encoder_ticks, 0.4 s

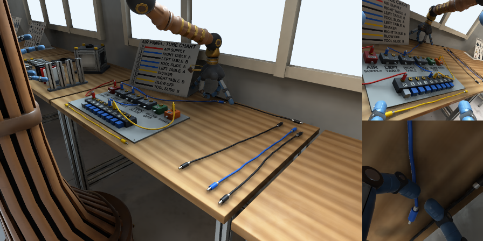R joints -22 45 64 36 -44 -67 -6, 768 -212 25, 0 0 -100, 99 -13 0, 16, tips 0 -18 163, 146 0 158, 0 18 163, -146 0 158. L joints 13 -56 33 98 126 -90 33, 123 297 244, 84 -55 1, -19 -26 95, 195, tips 0 110 179, 110 0 179, 0 -109 179, -109 0 179. Torso joints 622. Camera -220 -1006 505, 63 64 -44, 72 -70 0
1803,2562,2778,2457,1549,1287,1979,16,0,-18,163,146,0,158,0,18,163,-146,0,158,2197,1413,2424,3162,3481,1026,2429,195,0,110,179,110,0,179,0,-109,179,-109,0,179,622

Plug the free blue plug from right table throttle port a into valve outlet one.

1776,2555,2780,2475,1556,1280,1996,16,0,-18,162,146,0,158,0,18,163,-146,0,158,2197,1413,2424,3162,3481,1026,2429,195,0,110,179,110,0,179,0,-110,179,-110,0,179,622
